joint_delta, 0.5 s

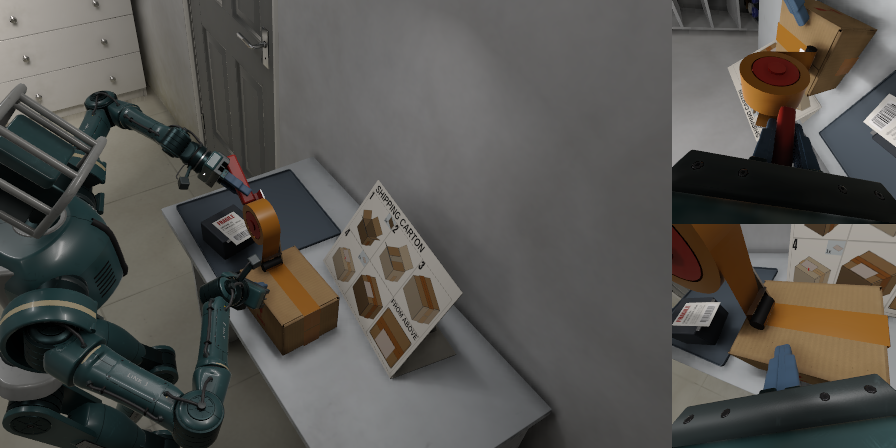R joints 76 38 -89 121 42 -51 47, 462 5 140, 51 56 -66, 74 -67 0, 0. L joints 76 82 -68 137 65 -44 -76, 450 209 277, 74 -45 -50, -22 55 -81, 22. Torso joints 354. Base. Camera 368 -988 1327, 19 69 -70, 98 -22 5

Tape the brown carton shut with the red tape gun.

R497496495493503499498500 L471612489501590601391478 B500500500
